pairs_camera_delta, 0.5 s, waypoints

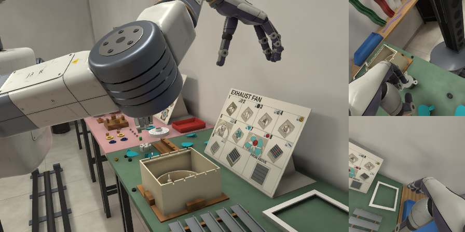R 160 -129 669, 8 95 29, 98 -13 14, 96, tips 15 -12 123, 21 106 124, 4 106 125, -13 107 122, -28 104 102. L -135 67 1224, 9 96 27, -1 -27 96, 13, tips 17 -26 106, 18 -64 107, 6 -43 74, -10 -40 66, -21 -39 59. Base. Camera 1346, -8 -95 -29

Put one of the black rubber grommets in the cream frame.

R: position x=+0 y=+0 z=+0 thumb thumb_x=+0 thumb_y=+0 thumb_z=+0 | L: position x=-55 y=+104 z=+60 rotation rx=+2.8 ry=+34.3 rz=+11.0 grip=+2 thumb thumb_x=+0 thumb_y=+0 thumb_z=+1 index index_x=+0 index_y=-4 index_z=+1 middle middle_x=+0 middle_y=+0 middle_z=+0 little little_x=-1 little_y=+0 little_z=+0 | base forward=+0 left=+0 turn_left=+0.0
